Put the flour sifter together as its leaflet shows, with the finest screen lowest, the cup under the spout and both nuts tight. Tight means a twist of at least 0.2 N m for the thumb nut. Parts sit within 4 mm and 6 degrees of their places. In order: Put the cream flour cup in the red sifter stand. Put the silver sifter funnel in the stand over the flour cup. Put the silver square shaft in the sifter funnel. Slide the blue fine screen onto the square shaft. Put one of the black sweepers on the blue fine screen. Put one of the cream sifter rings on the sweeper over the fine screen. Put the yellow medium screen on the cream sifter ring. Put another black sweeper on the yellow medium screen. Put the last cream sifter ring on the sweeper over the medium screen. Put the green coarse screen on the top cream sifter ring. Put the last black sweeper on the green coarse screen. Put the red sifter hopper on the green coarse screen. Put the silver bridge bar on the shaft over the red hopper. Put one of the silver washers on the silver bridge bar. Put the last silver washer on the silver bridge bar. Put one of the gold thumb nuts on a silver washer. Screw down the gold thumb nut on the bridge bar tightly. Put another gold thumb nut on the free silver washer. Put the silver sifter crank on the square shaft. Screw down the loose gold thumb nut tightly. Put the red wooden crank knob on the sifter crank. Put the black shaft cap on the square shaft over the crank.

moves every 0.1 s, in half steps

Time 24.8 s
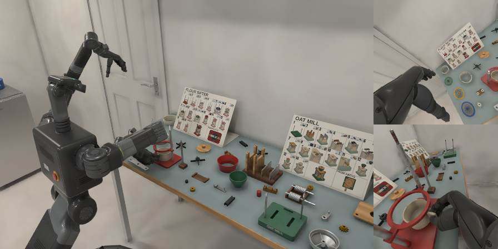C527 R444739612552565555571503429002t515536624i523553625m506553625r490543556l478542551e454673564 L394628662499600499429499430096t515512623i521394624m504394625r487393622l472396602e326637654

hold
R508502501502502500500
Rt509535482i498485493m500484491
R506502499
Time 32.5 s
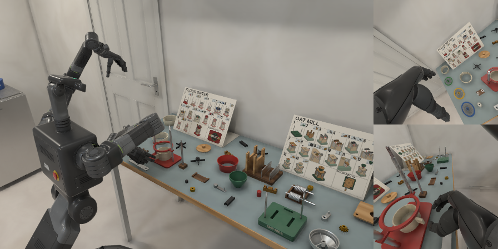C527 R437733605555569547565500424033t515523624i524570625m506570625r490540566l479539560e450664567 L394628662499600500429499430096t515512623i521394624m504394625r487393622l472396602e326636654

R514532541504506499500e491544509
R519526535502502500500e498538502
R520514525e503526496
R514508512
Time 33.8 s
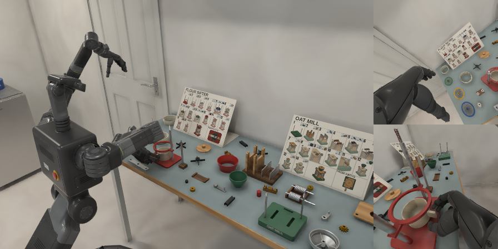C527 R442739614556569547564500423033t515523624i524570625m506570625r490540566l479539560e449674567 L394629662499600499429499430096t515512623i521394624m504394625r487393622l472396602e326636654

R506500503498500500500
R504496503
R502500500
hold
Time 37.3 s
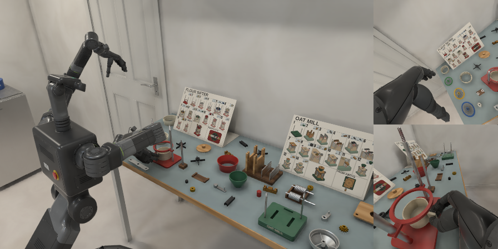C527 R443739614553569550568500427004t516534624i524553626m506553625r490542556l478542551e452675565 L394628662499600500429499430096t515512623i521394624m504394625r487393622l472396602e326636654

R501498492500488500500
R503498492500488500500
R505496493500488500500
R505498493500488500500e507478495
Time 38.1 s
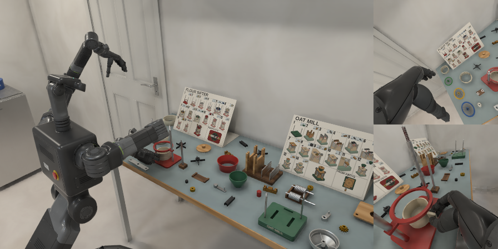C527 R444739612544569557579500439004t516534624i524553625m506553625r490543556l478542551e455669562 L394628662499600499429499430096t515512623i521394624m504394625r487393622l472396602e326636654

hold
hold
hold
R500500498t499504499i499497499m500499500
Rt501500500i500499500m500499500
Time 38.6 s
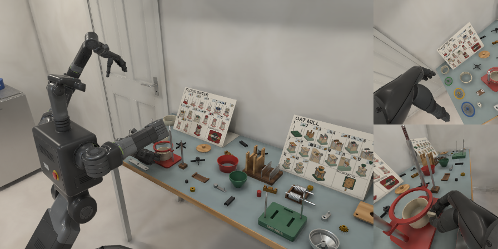C527 R444739612544569557579500439004t516534624i524553625m506553625r490543556l478542551e455670562 L394628662499600499429499430096t515512623i521394624m504394625r487393622l472396602e326636654

Rt500499500i500501500m500501500
Rt500498500i500502500m500502500
Rt500498500i500503500m500503500
Rt500497500i500504500m500503500
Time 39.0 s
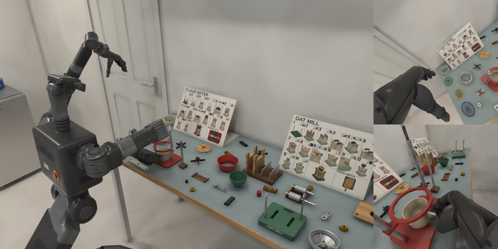C527 R444740612544569557579500439008t516532624i524555625m506555625r490543556l478542551e455670562 L394628662499600499429499430096t515512623i521394624m504394625r487393622l472396602e326636654

Rt500492500i500514500m500511500r500498504l500499503
Rt500490500i500518499m500514500
Rt499493500i500513500r500498507l501498506
Rt499498500i500504500l500499504
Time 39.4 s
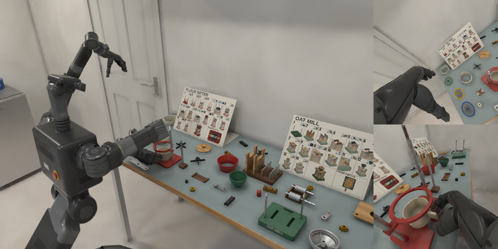C527 R444740612544569557580500439032t515523624i524571625m506568625r490541560l478540554e455670562 L394628662499600499429499430096t515512623i521394624m504394625r487393622l472396602e326636654

Rr500500504l500500503
Rt500501500m500501500r500500502l500500502
Rr500500502
Rr500500502
Rl500500501
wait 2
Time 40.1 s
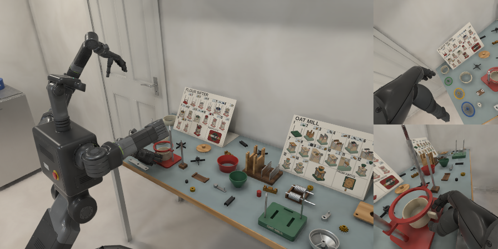C527 R444740612544569557580500439032t515523624i524570625m506570625r490541566l478540559e455670562 L394628662499600499429499430096t515512623i521394624m504394625r487393622l472396602e326636654

R492492489r500499501l501499501
R483486479
R473478467500498500500
R468472457498496502500e497470506
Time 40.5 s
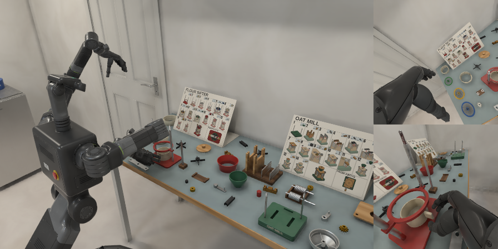C527 R441737609544569558580500440032t515523624i524570625m506570625r490540567l479539560e455669562 L394628662499600499429499430096t515512623i521394624m504394625r487393622l472396602e326636654

R484460449491488503500
R507450442485480506500
R526442441482476509500
R530440440480476509500
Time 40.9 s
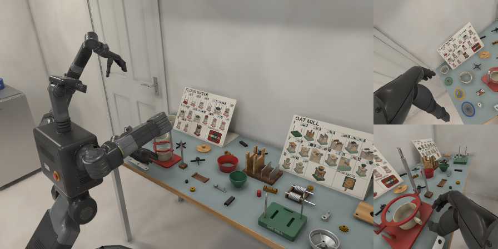C527 R441728598534576556587498450032t515523624i524570625m506570625r490540567l479539560e462657555 L394628662499600499429499430096t515512623i521394624m504394625r487393622l472396602e327637654

R531440442480474509500e551438407
R531440444480474509500
R531440444480474509500
R529444444480474509500
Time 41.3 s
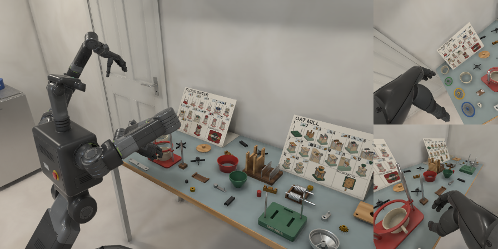C527 R447717586519585549595498468032t515523624i524570625m506570625r490540567l479539560e472643534 L394628662499600500429499430096t515512623i521394624m504394625r487393622l472396602e326636655

R531444446481474507500
R534448449481474505500
R539456456482472501500
R544464462484470499500
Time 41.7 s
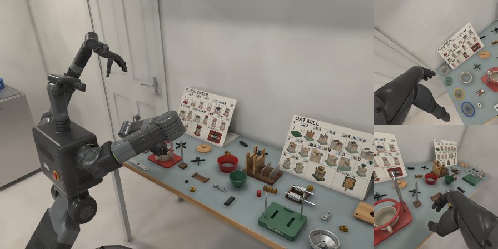C527 R454706576507592540599498487032t515523624i524570625m506570625r490540567l479539560e476637507 L394628662499600499429499430096t515512623i521394624m504394625r487393622l472396602e326636654

R546468467484470497500
R547470469485470496500
R547472471485470494500
R545472473485470496500
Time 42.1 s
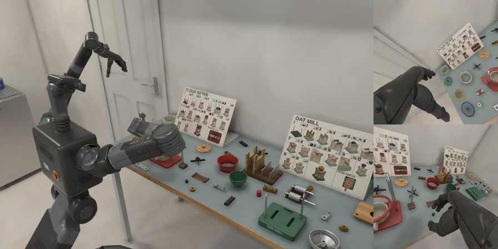C527 R464701569501595530599496509032t515523624i524570625m506570625r490540567l479539560e476640484 L394628662499600499429499430096t515512623i521394624m504394625r487393622l472396602e326636654

R545470471485470496500
R547468471485470496500
R547470471485470496500
R547470471485470496500
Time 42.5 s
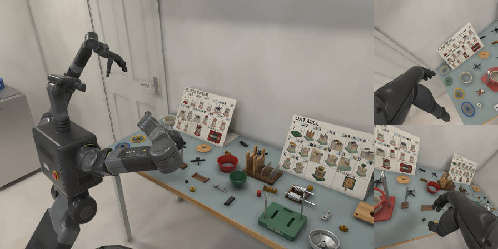C527 R474695563499598519595495531032t515523624i524570625m506570625r490540567l479539560e473646469 L394628662499600500429499430096t515512623i521394624m504394625r487393622l472396602e326636654

R545470471485470494500
R545472471485468494500
R543472472485470496500
R541472474486472496500
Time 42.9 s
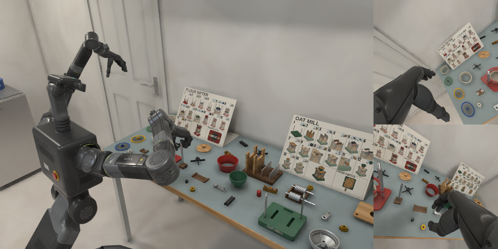C527 R483689557499600508586496551032t515523624i524570625m506570625r490540567l479539560e470651461 L394628661499600500429499430096t515512623i521394624m504394625r487393622l472396602e326636654

R536476477488476496500
R527482482490482496500
R518486489492486497500
R511490494494492497500
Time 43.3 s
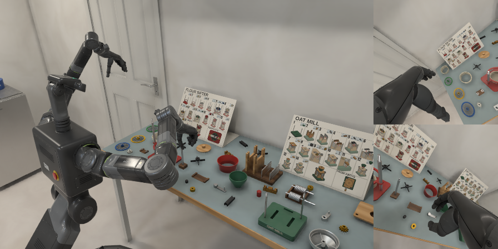C527 R490686553501600501577498563032t515523624i524570625m506570625r490540567l479539560e469653458 L394628661499600500429499430096t515512623i521394624m504394625r487393622l472396602e326636654

R505494497
hold
R498498500500500500500
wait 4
R498498502
R495498503
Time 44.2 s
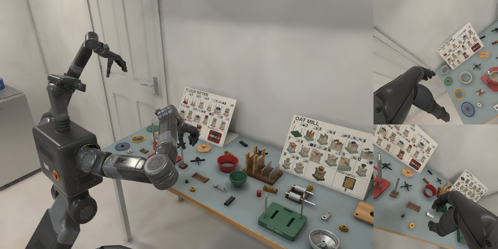C527 R491685552501600500576499564032t515523624i524570625m506570625r490540567l479539560e469653458 L394628662499600500429499430096t515512623i521394624m504394625r487393622l472396602e326636654

hold
hold
hold
B502498500
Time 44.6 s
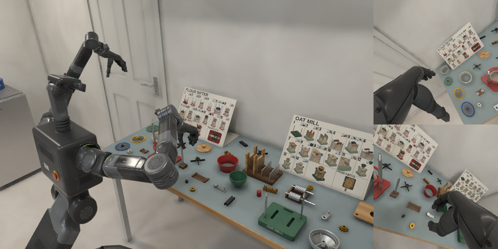C527 R490685553501600500576499564032t515523624i524570625m506570625r490540567l479539560e470652459 L394628662499600500429499430096t515512623i521394624m504394625r487393622l472396602e326636654

B508490500
B517480500
B526470500
B533463500
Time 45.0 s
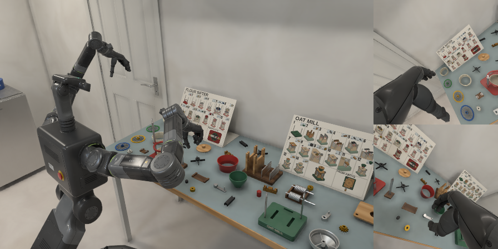C527 R499684552502600500576498564032t515523624i524570625m506570625r490540567l479539560e480652458 L402628661500600500429499430096t515512623i521394624m504394625r487393622l472396602e336636654

B538457500
B540454500
B540454501
R496496499 B538456501
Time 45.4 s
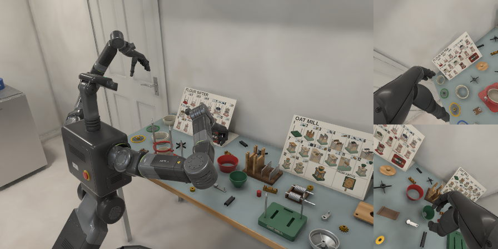C527 R527685550501600500576499564032t515523624i524570625m506570625r490540567l479539560e506652456 L431628659499600500429499430096t515512623i521394624m504394625r487393622l472396602e362636652

B534461500
B527468500
B520477500
B511487500
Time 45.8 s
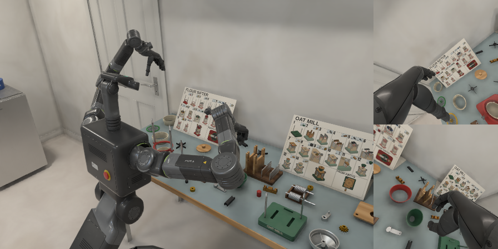C527 R546686549501600500576499565032t515523624i524570625m506570625r490540567l479539560e524652455 L450628658498600500429499430096t515512623i521394624m504394625r487393622l472396602e380636651

hold
hold
hold
hold
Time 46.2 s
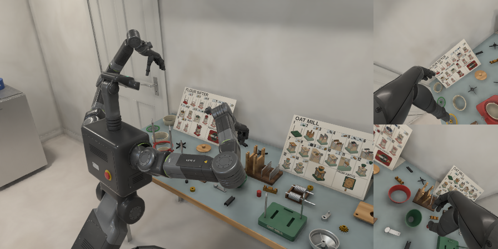C527 R546685549502600500576499565032t515523624i524570625m506570625r490540567l479539560e526652455 L449628658499600500429499430096t515512623i521394624m504394625r487393622l472396602e381636651

hold
hold
hold
hold
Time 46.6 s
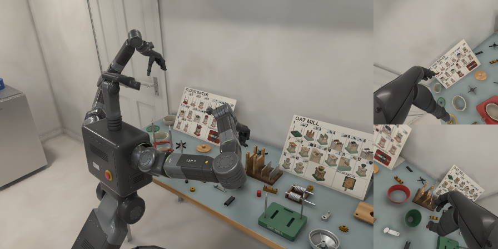C527 R547685549501600500576499565032t515523624i524570625m506570625r490540567l479539560e526652455 L451628658499600500429499430096t515512623i521394624m504394625r487393622l472396602e382636651

hold
Rt500499500i500502500
Rt500487502i500517500m500509501r500500504l500500501
Rt499466498i499535495m500524499r498507525l500499512
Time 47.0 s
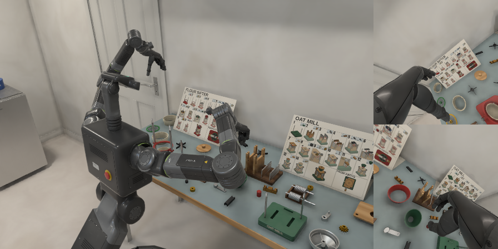C527 R547685549501600500576499565037t515521625i524574626m506572625r490540567l479539560e526652455 L450628658499600500429499430096t515512623i521394624m504394625r487393622l472396602e382636651

Rt500451488i498551485m499543492r495540547l497517538
Rt500456484i497543482m498547486r496581536l492557541
Rt499471484m498533487r499583512l489584512
Rt500487490i499510493l490569489
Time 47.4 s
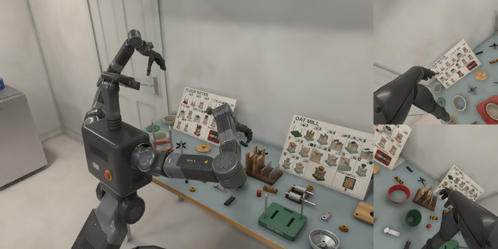C527 R547685549501600500576499565096t515469612i521627609m505622614r486610614l472589605e526652455 L450628658499600500429499430096t515512623i521394624m504394625r487393622l472396602e382636651

Rt501495495m499508494l497535480
Rt501498497m500505496r501506497l501510490
R501498494500502500500t500506506i500495505m500494505r500496504l505494506
R508498485500506500500t500512509i500489509m500488509r500489509l503490510
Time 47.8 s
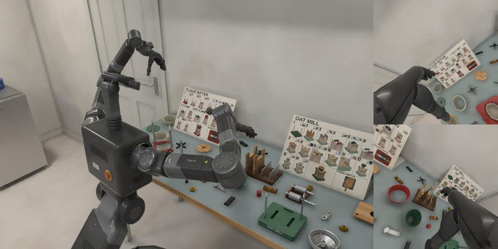C527 R547685549501600500577499564096t515465607i521629608m504629610r488629606l470623586e526653455 L450628658499600500429499430096t515512623i521394624m504394625r487393622l472396602e382636651

R520500473500512500500t500511509i500487510m500488510r500488510l502490510
R533500459500518500500t500510506i500493505m500495504r500493506
R541500444500524500500i500494504m500496502r500496503
R549500433500528500500t500498499i500498501m500499500r500497502
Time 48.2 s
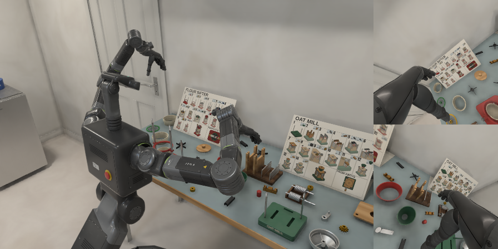C527 R554686541501600500584499554096t515478617i521617617m504617619r488618615l472613596e524657451 L450628658499600500429499430096t515512623i521394624m504394625r487393622l472396602e382636651

R552500427500530500500t500492495m500498501r500498501
R554502426498532500500t500498499i500499501
R554500426498532500500t500503502
R554500426500532500500t500504503
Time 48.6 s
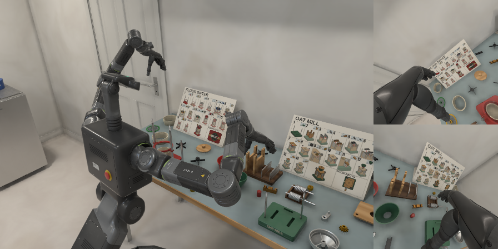C527 R566686525501600500594499534096t515475616i521615619m504615620r488616616l472613596e521663445 L450628658499600500429499430096t515512623i521394624m504394625r487393622l472396602e382636651

R554500426500532498500t500504502
R554500426498532498500t500503501i500497501m500499501
R554498428498532500500t500501500i500500499m500500501
R554500428498530500500i500500499m500501500
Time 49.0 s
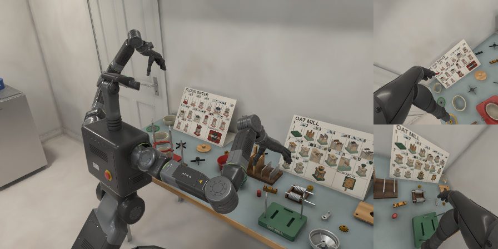C527 R578687510501600500599499512096t515479618i521613619m504615621r488616616l472613596e518667442 L450628658499600500429499430096t515512623i521394624m504394625r487393622l472396602e382636651

R556500428498530500500m500500499
R556500426500532500500i500501500
R554500428500532498500
R554500426498532498500
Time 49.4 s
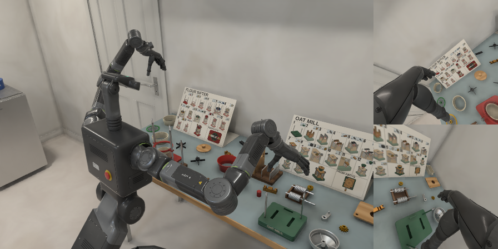C527 R590687494500600500599500489096t515478618i521615618m504615620r488616616l472613596e518668441 L450628658499600500429499430096t515512623i521394624m504394625r487393622l472396602e382636651

R554502428498532500500
R551506431498532500500
R549516433498534500500
R547524435496534499500
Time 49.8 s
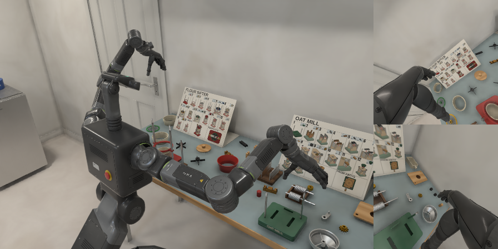C527 R602689479499600499594500466096t515478618i521615619m504615620r488616616l472613596e519667443 L450628658499600500429499430096t515512623i521394624m504394625r487393622l472396602e382636651

R545530434496534501500
R545532436496534501500e513480518
R545532436496534501500
R544532438494534499500
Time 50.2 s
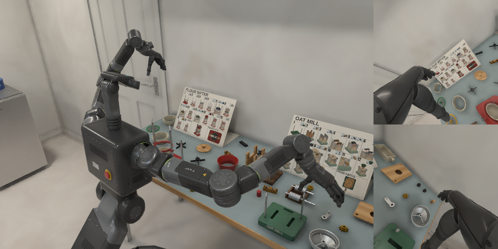C527 R612696465497600497583501444096t515478618i521615619m504615620r488616616l472613596e522663447 L450628658499600500429499430096t515512623i521394624m504394625r487393622l472396602e381636651

R537544447496528499500e520484529
R523560467498518500500 Le506502499
R509574483498510500500
R501582494
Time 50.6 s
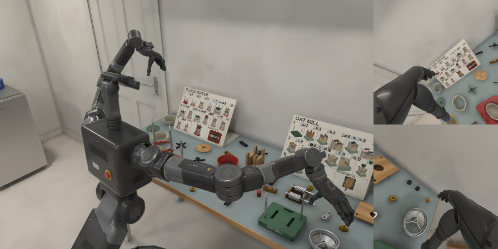C527 R618709457496600495573500432096t515478618i521615619m504615620r488616616l472613596e525663452 L450629658499600499429499430096t515512623i521394624m504394625r487393622l472396602e382637651

R500574500
R496566499
R496550499
R498532502
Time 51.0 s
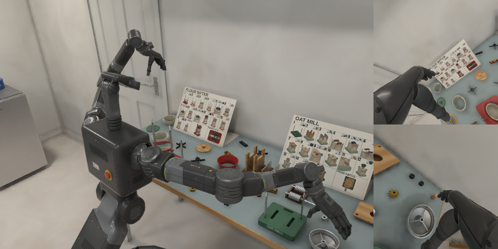C527 R618723457496600495573500432096t515478618i521615619m504615620r488616616l472613596e526665452 L450628658499600500429499430096t515512623i521394624m504394625r487393622l472396602e382636651

R500518502
hold
hold
hold
hold
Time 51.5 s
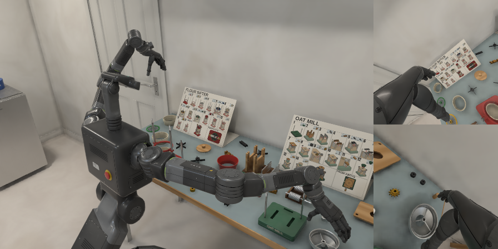C527 R618726457496600495573500432096t515478618i521615619m504615620r488616616l472613596e526666452 L450628658499600500429499430096t515512623i521394624m504394625r487393622l472396602e382636651

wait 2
R496494501
hold
R498496500
hold
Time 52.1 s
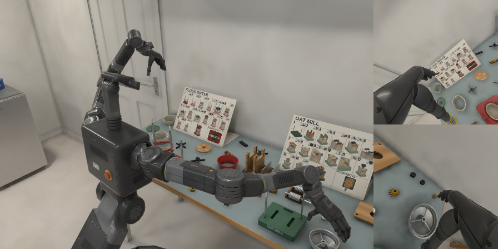C527 R618726457496600495573499432096t515478618i521615619m504615620r488616616l472613596e526666452 L450628658499600500429499430096t515512623i521394624m504394625r487393622l472396602e382636651

hold
R498504502e498516498 Le509504497
R498512502
R498522500
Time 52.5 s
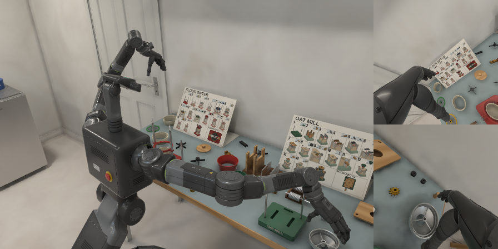C527 R618728457496600495573499432096t515478618i521615619m504615620r488616616l472613596e526668452 L450628658499600499429499430096t515512623i521394624m504394625r487393622l472396602e383637651

R500528500
R496540497
R496542497
R498534500
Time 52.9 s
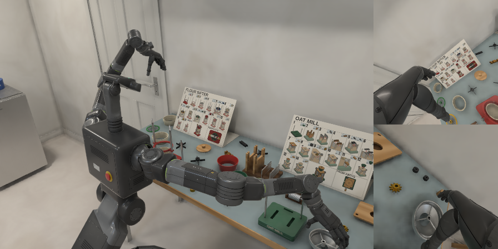C527 R618737457496600495573500432096t515478618i521615619m504615620r488616616l472613596e527669453 L450628658499600500429499430096t515512623i521394624m504394625r487393622l472396602e383637651

R498528502500498498500
R498518502
R498510500
R498502500
